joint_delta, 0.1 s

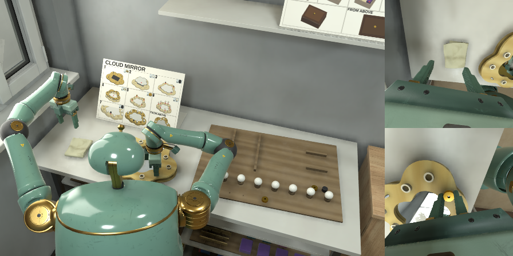R joints 110 32 -70 123 -133 136 131, 453 -109 54, 0 -1 -100, -100 0 0, 24. L joints 147 28 -125 61 -91 111 -39, 674 269 141, 0 -1 -100, -46 -89 0, 70. Torso joints 104. Base. Camera -585 -162 1163, 76 -7 -65, -7 -100 2

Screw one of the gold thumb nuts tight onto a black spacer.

R476491523499462539671497 B500500500
